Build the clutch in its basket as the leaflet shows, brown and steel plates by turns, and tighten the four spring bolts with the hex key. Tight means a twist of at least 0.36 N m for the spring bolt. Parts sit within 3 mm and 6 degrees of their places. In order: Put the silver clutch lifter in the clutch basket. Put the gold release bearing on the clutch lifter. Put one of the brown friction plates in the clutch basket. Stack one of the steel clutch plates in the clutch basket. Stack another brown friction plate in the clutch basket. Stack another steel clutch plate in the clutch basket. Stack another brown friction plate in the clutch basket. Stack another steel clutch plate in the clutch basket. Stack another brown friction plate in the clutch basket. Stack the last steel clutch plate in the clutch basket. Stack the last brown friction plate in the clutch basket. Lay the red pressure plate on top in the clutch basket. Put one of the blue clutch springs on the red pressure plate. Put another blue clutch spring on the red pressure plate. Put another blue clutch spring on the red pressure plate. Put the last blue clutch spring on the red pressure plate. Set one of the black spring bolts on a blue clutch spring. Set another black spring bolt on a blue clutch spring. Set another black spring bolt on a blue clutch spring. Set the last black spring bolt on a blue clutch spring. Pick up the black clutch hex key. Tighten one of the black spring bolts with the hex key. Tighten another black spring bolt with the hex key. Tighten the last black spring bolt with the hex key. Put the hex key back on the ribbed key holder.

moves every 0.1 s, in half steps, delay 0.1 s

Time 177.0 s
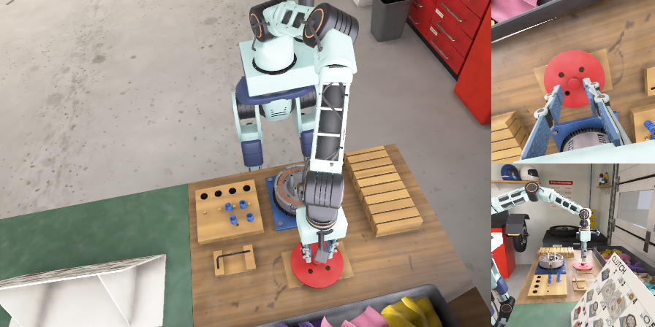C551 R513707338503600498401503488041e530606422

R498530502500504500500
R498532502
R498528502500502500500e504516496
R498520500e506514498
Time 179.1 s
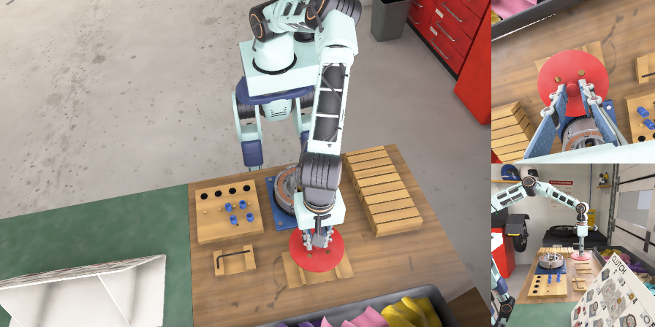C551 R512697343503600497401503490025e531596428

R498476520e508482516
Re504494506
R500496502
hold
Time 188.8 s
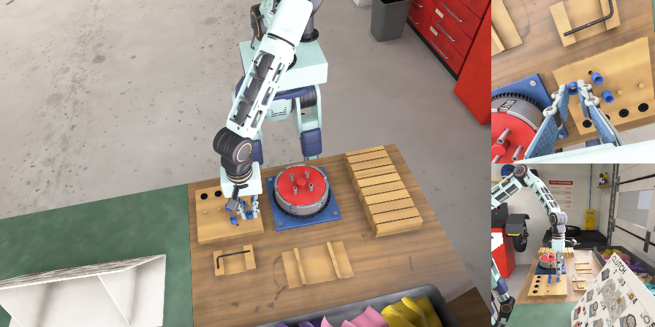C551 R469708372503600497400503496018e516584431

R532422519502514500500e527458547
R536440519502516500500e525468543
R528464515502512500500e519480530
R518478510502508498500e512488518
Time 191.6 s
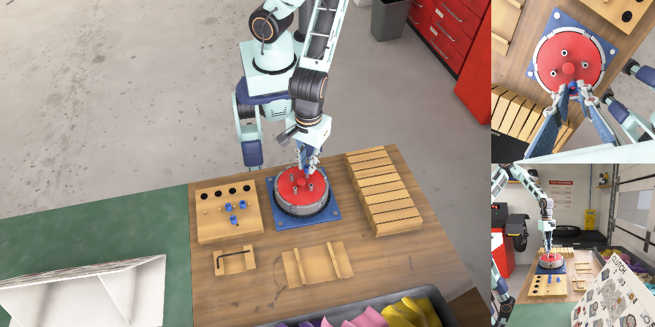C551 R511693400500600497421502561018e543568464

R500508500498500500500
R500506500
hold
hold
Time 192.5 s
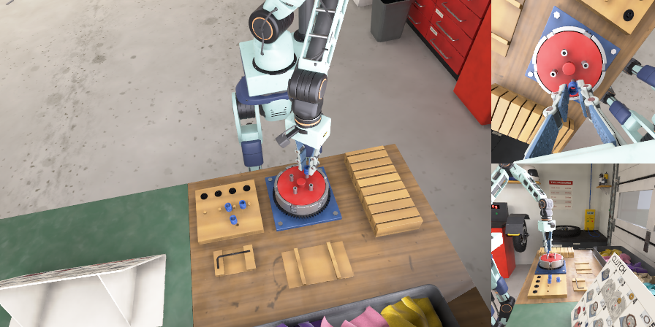C551 R511694400501600496421503561018e542569464

hold
R502500500e508504502
R504498500
R502500502
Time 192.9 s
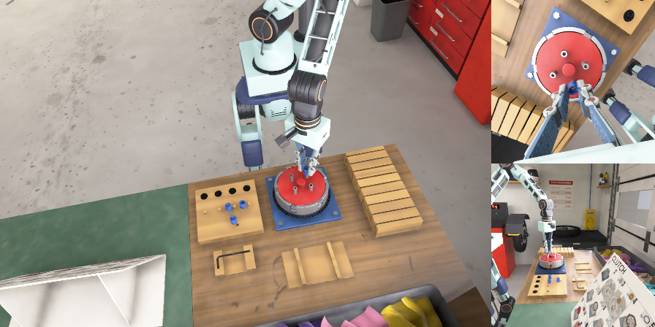C551 R511695400501600496421503561018e543569463

hold
R500500502
R498500502
R498500500
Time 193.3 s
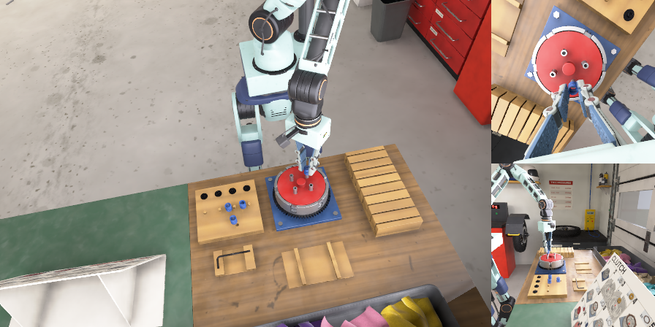C551 R511695400501600496421503561018e543569464

R500502498
hold
hold
hold
R500506500
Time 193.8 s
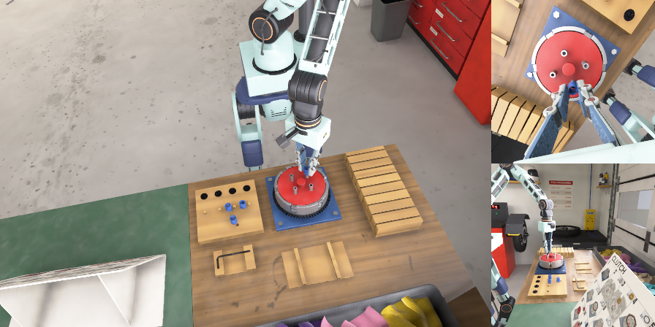C551 R511695400501600496421503561018e543569463

R500512500
R500516500
R500516500
R500512500
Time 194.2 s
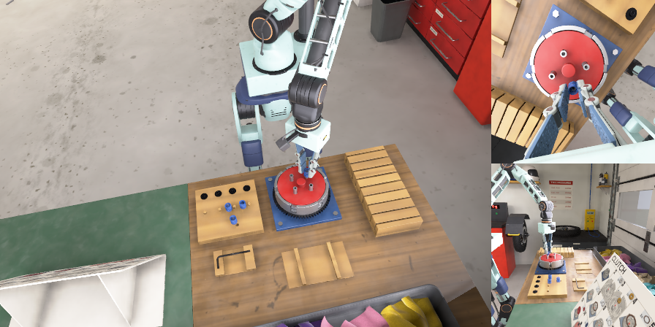C551 R511698400501600496421503562018e544570462

R500506500500500500515
R500502500500500500509
hold
hold
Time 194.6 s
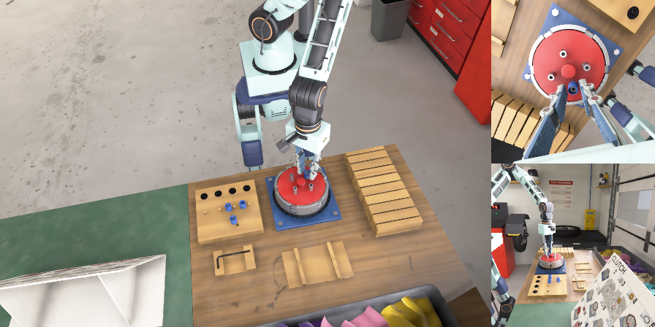C551 R511699400501600496421503561028e544571461

R500496500
R498480500
R492464498
R466458491500502500500
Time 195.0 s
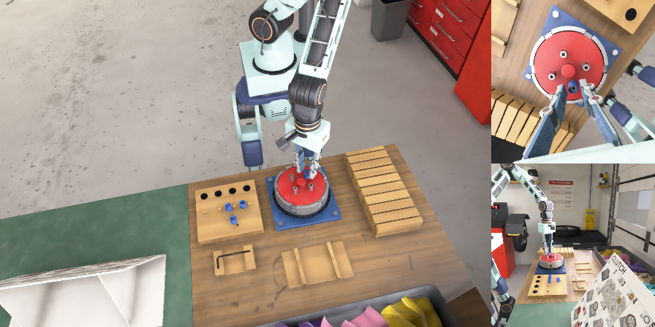C551 R511696400501600496421503561027e543570462

R432462480500504500506
R407478474500504500500e467504461
R391494469500506500500e465514443
R389502467500506500500e458520437
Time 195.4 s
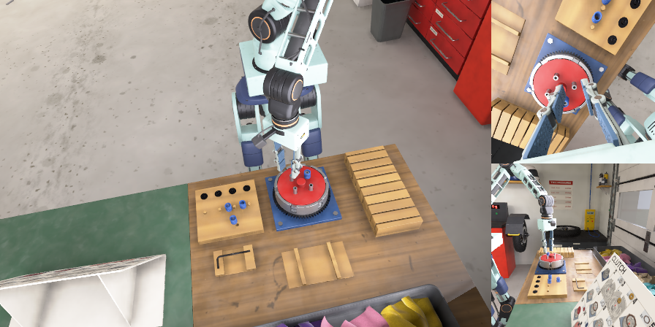C551 R495689396501600496423503564034e538568459

R385502467500506500500e452522437
R389514471500506500500
R397532474
R430552480500504502500
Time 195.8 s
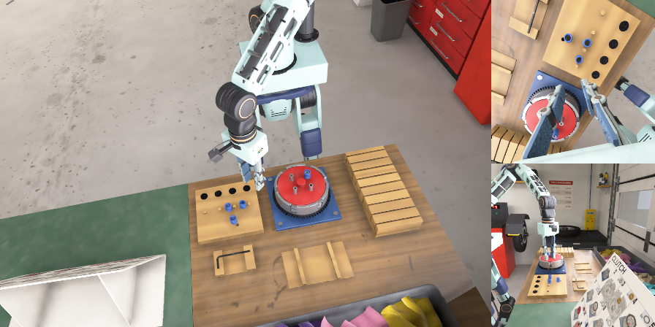C551 R470692389501600497426503567033e527573445

R462562489
R486554494
R496542498
R500526500e504512490
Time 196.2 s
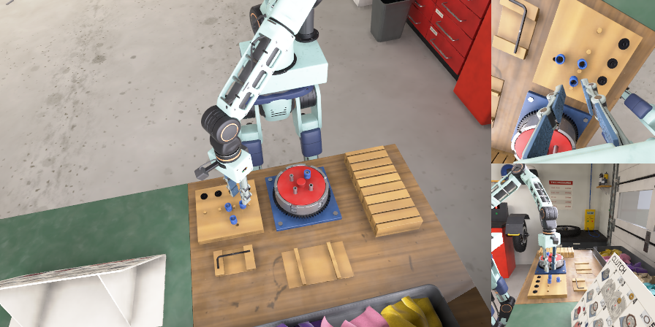C551 R462704387501600497427503568033e520581434

R500516502e504508494
R502508500e502504498
hold
hold
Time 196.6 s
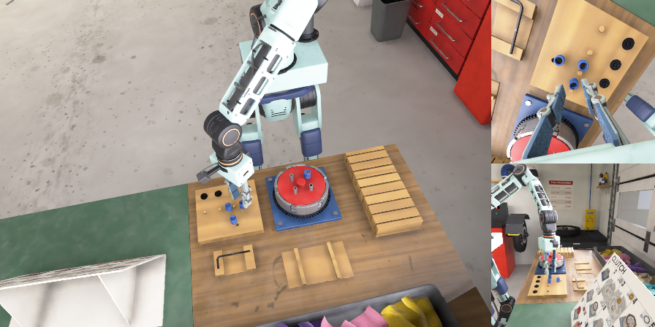C551 R462707387500600497427503568033e520583432

hold
R500508502
R500518502
R498524502
R500522500
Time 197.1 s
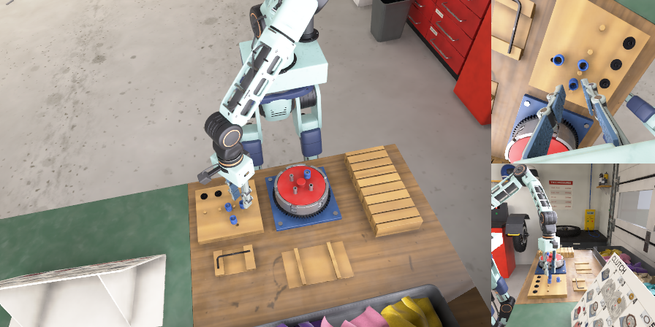C551 R462709387500600497427503568033e520584432

R502516500
R500510500
hold
hold
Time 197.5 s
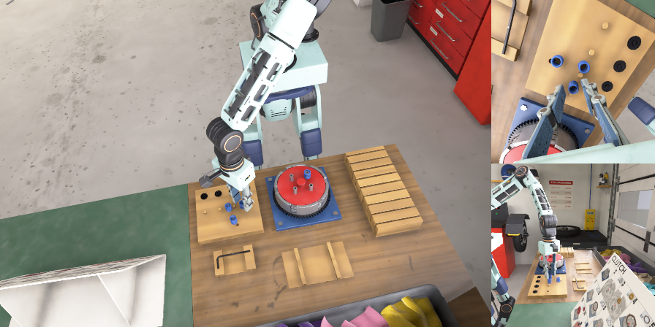C551 R462713387500600497427503568033e519586430

R500500500498500500478
hold
hold
hold
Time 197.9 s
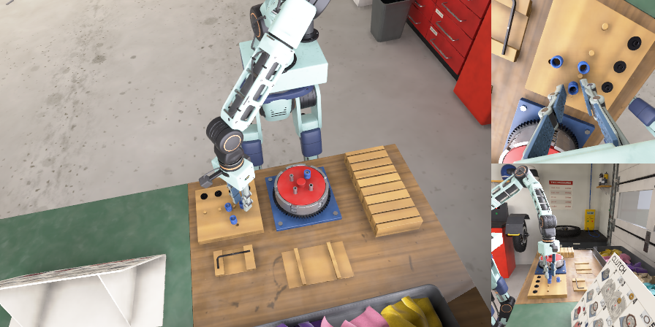C551 R462713387500600496427503568026e519586430

hold
hold
R502496500
R500478500500500500490
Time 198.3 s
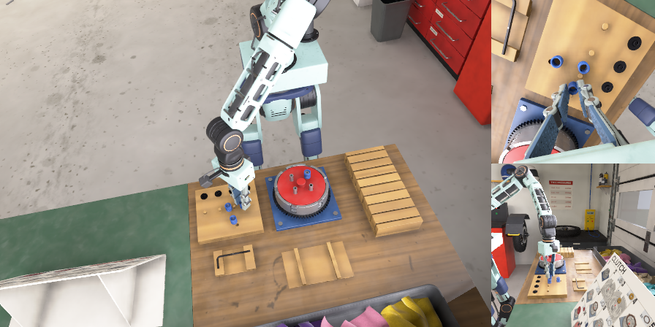C551 R462713387500600496427503568018e519586431

R502458500
R510432500e517470530
R520416498502498500500e525464541
R528422501e523466541
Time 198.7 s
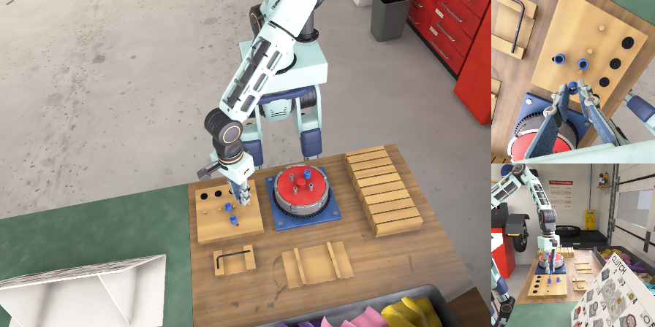C551 R463704387500600495427504568018e521581435

R532440501502498500500e521472537
R526460501e515482526
R516476500
R508490500
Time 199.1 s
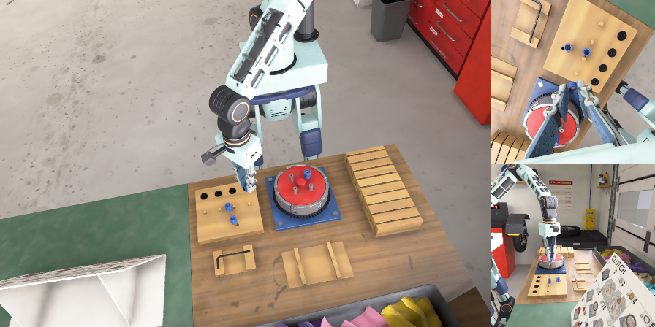C551 R469690387500600496426503567018e525575443

hold
hold
R522498499500498500500
R548494499500496500500
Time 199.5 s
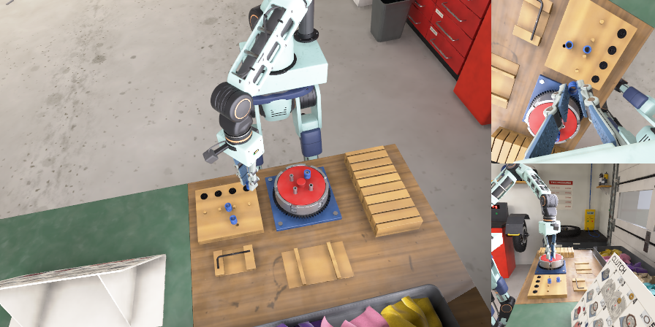C551 R470689387500600496426503567018e526574444

R582492502500494500500
R606492503500494500500e549490541
R610492503500494500500e551494541
R596496502500494500500e539498533
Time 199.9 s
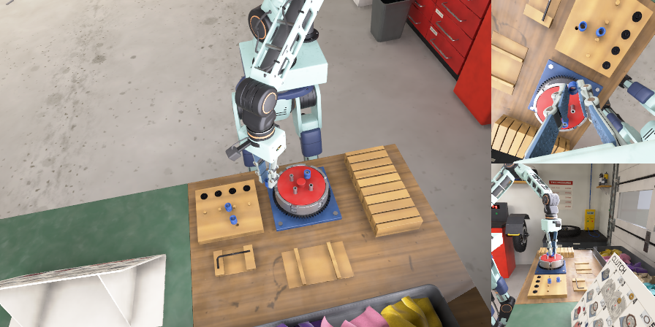C551 R486687387500600496423503564018e533572451

R560512501500496498500e522504513
R530526501
R510528500500498498500
R502520500
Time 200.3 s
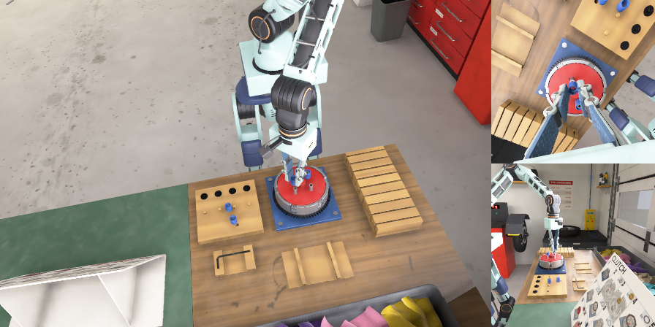C551 R501689387500600496421503562018e540572455

hold
hold
R500500498
hold
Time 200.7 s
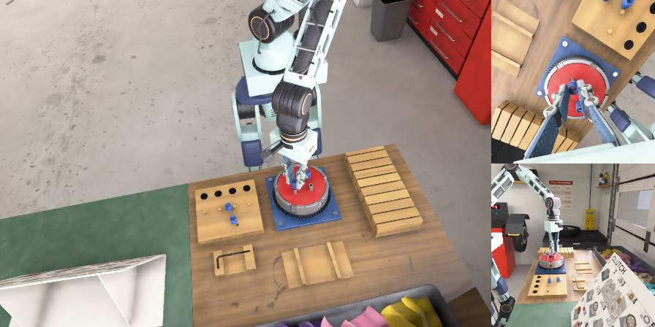C551 R501692387501600496421503561018e540573453

hold
R500504500
R500508500
R498510498
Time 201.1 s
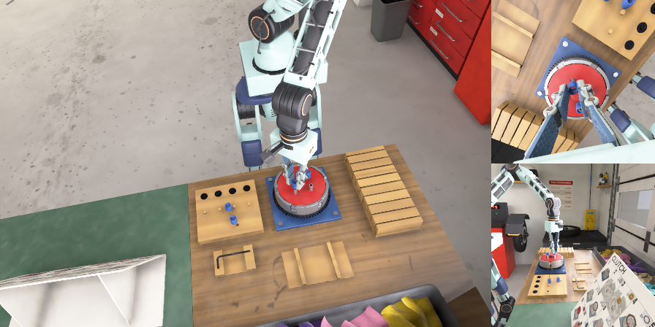C551 R501693387501600496421503561018e540573453

R498510498
R500508500
R500506500
R500504500
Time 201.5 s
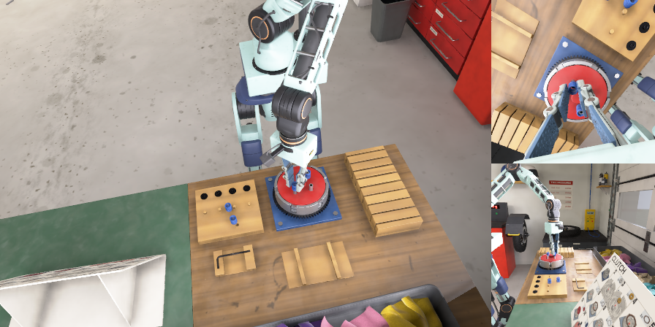C551 R501695387501600496421503561018e540574452

hold
hold
R500506500
R500512500
R500514500
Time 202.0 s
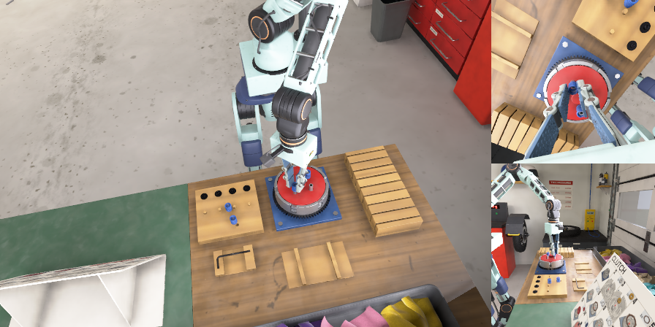C551 R501695387501600496421503561018e540575451

R500514500
R500512500
R500508500500500500515
R500504500500500500509
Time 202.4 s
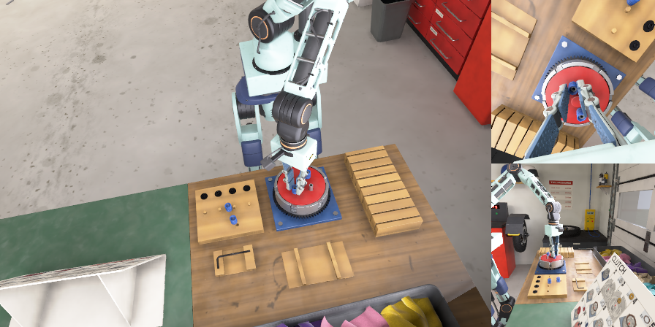C551 R501698387501600496421503561018e540576450

hold
hold
R500496500
R500480500
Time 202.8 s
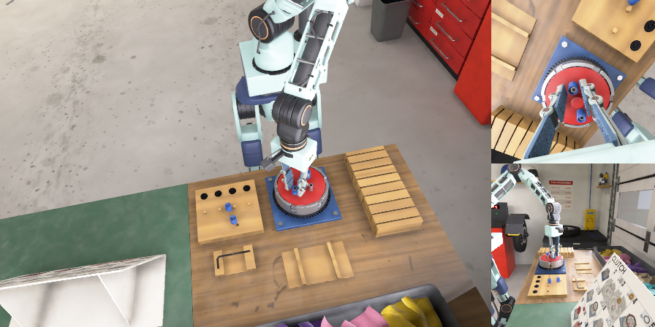C551 R501699387501600496421503561027e540576450

R494462500500498500500
R466456491500486500500
R436462482500472500506e464490485
R411478474502462500500e451500467
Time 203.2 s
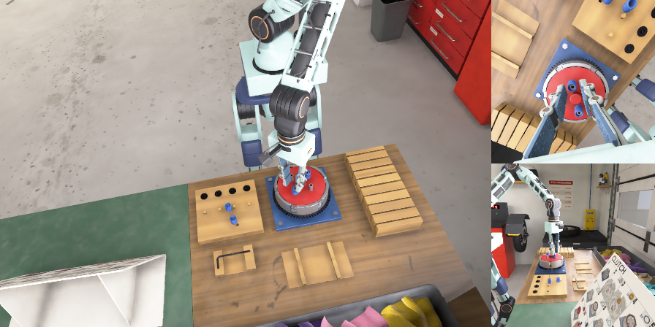C551 R498692386501600496418503558027e537573452

R397492470500456500500e439508455
R393500467500452500500
R393504467500452500500
R399514472500456500500
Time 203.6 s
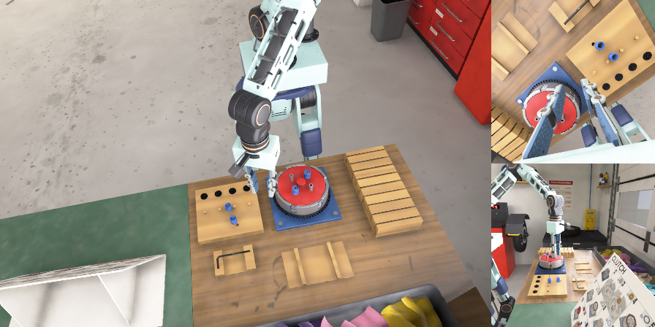C551 R477689378502600497404503528033e525574443

R409528476498460500500
R434550482498472502500
R462566487498484502500e477538463
R486558494498492502500
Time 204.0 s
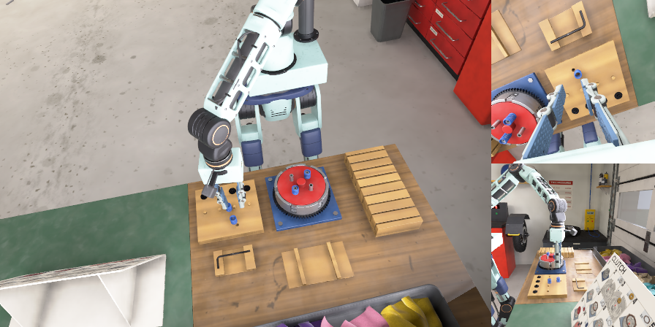C551 R459696372504600498400504500033e510580433

R496542498
R502526500
R502518500
R500510500
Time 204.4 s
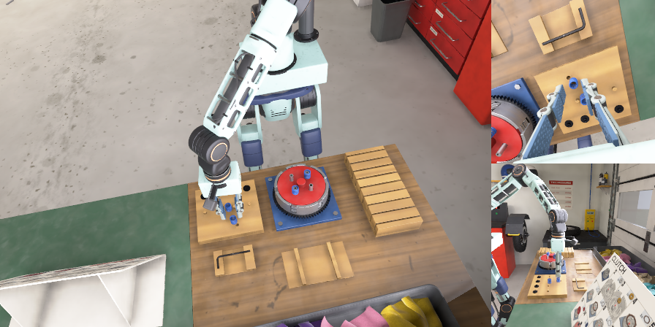C551 R457706371503600498400503496033e509586428

hold
hold
hold
R500508502
R500518502
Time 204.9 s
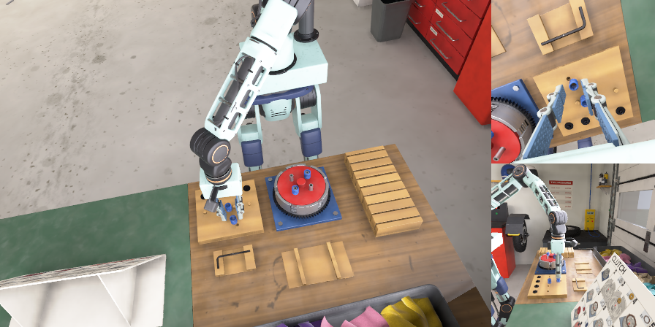C551 R457707371503600497400503496033e509586428

R498522502
R498522502
R500516502
R500510502
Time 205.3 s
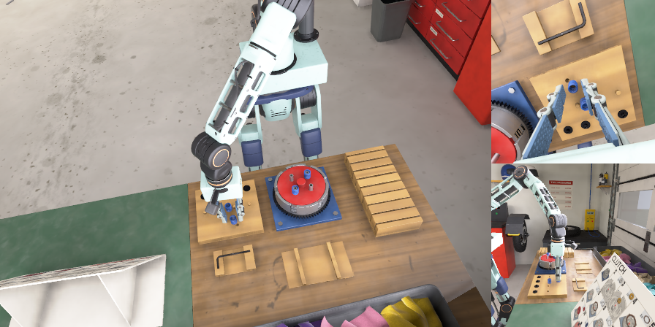C551 R457711371503600497400503496033e508588427

R500504500
hold
R500500500500500500478
hold
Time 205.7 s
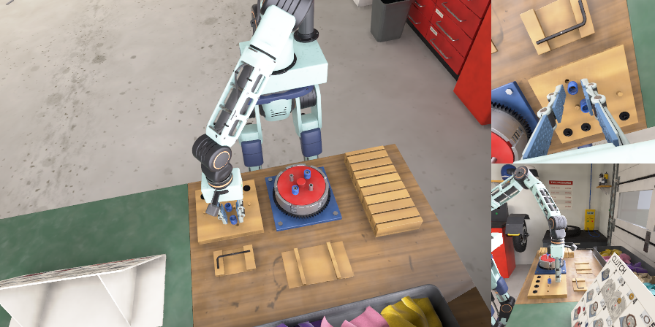C551 R457713371503600497400503496033e508589426

hold
hold
hold
hold
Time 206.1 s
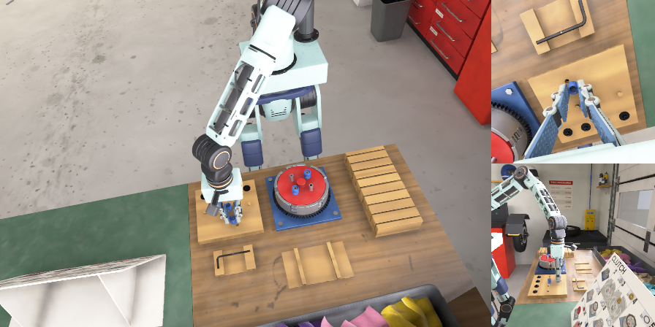C551 R457713371503600497400503496019e508588426

R500496500
R500478500
R504458500
R514432502500494500500e517466528
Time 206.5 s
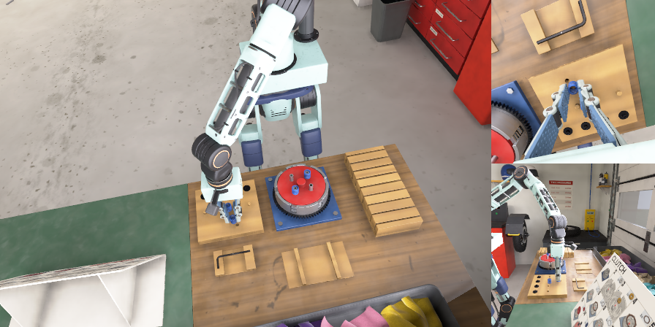C551 R457711371503600497400503496018e508587427

R526416507500488500500e523456539
R536420511500484500500
R538440511502484500500
R530462509502486500500
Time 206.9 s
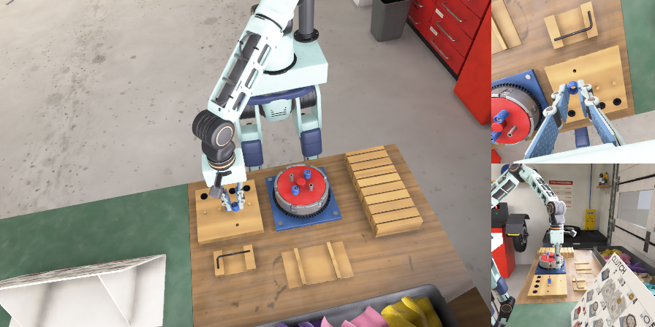C551 R462694372503600496401502489018e512578435

R518478504502492500500
R508490500
R502498500500498498500
hold
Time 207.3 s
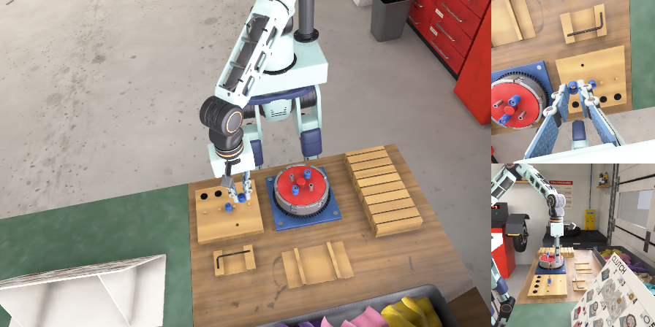C551 R467688373503600498402502482018e514574440

R500500500500500500500
hold
hold
R516500504500492500500
